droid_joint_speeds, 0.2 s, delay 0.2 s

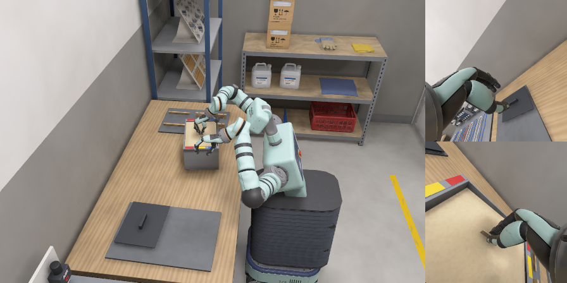R joints 125 62 -62 114 124 -119 119, 521 -83 163, 0 1 -100, 100 3 0, 0, tips 13 32 105, 17 42 105, 3 44 105. L joints 148 97 -63 122 132 -129 109, 449 281 322, 38 8 -92, -90 -18 -39, 33, tips 13 -16 105, 18 -62 105, 3 -62 105. Torso joints 91. Base. Camera 236 1510 1307, 11 -79 -60, -99 -13 -1

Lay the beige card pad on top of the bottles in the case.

[-0.01, 0.01, -0.01, 0.03, -0.01, 0.01, 0.02, 1.00, -0.006, -0.019, 0.009, -0.001, 0.015, 0.007, 0.001, 0.008, 0.004, 0.00, 0.00, 0.00, 0.00, 0.00, 0.00, 0.00, 0.59, 0.000, 0.000, 0.000, 0.000, 0.000, 0.000, 0.000, 0.000, 0.000, 0.000, 0.000, 0.000, 0.00]
